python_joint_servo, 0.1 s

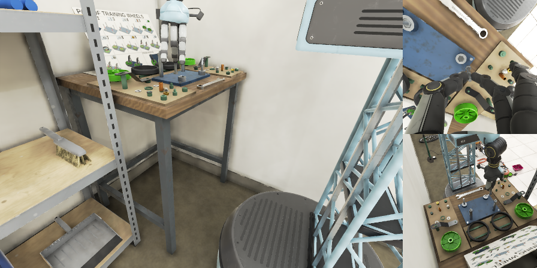R joints 39 38 38 119 -35 36 -96, 607 -60 911, -3 5 -100, -50 86 6, 3, tips 0 -15 175, 30 95 177, 0 12 178, -30 103 173. Torso joints 530. Base. Camera 146 586 1012, 40 -78 -49, -88 -48 3
arm.servo_j([0.677, 0.668, 0.672, 2.085, -0.618, 0.634, -1.683])
arm.gripper.move(0.003)
arm.move_thumb(0.000, -0.015, 0.175)
arm.move_index(0.030, 0.095, 0.177)
arm.move_middle(0.000, 0.012, 0.178)
arm.move_ring(-0.030, 0.103, 0.173)
torso.move(0.530)
base.move(0.000, 0.000, 0.000)

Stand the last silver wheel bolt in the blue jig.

arm.servo_j([0.707, 0.672, 0.663, 2.086, -0.626, 0.631, -1.712])
arm.gripper.move(0.000)
arm.move_thumb(0.000, -0.003, 0.169)
arm.move_index(0.030, 0.094, 0.177)
arm.move_middle(0.000, -0.011, 0.167)
arm.move_ring(-0.030, 0.108, 0.170)
